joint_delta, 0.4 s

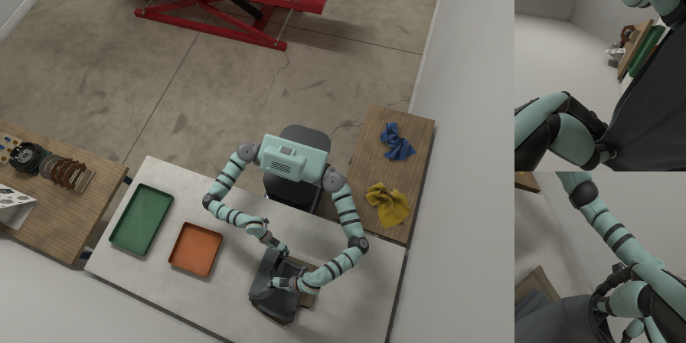R joints 99 38 -49 104 88 -62 14, 538 113 203, 41 32 -86, 3 93 36, 0, tips 16 45 103, 18 55 105, 4 33 102. L joints 89 60 -45 81 130 -57 -35, 679 110 200, 40 -38 -84, -15 87 -47, 3, tips 11 -23 104, 18 -39 104, 4 -38 105. Torso joints 114. Base. Camera 638 178 1580, -30 -22 -93, -37 92 -10

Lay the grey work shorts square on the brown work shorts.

R491439462469427507528500t502529481i498480492m501494496 L413522545516522515427497t506465484i496522487m501512492
